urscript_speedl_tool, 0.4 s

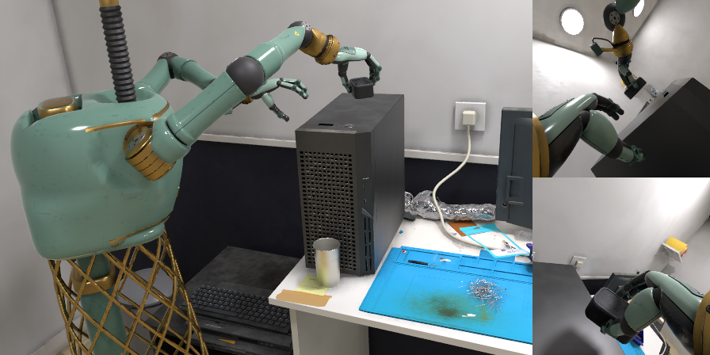R 190 319 1309, 27 92 27, 95 -30 5, 40, tips 12 8 105, 17 61 105, 3 60 105. L 34 385 1401, 72 67 -17, -65 74 15, 62, tips 13 -2 105, 18 -77 105, 3 -76 105. Camera 1520, -4 38 93, 100 9 0

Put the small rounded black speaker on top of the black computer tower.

speedl(in_tool([0.117, -0.056, 0.065, 0.01, 0.01, -0.06]), a=5) # right
rq_move(174) # right
set_thumb([0.000, 0.000, 0.000]) # right
set_index([0.000, 0.000, 0.000]) # right
set_middle([0.000, 0.000, 0.000]) # right
speedl(in_tool([0.000, 0.000, 0.000, 0.00, 0.00, 0.00]), a=5) # left
rq_move(57) # left
set_thumb([0.000, 0.000, 0.000]) # left
set_index([0.000, 0.000, 0.000]) # left
set_middle([0.000, 0.000, 0.000]) # left
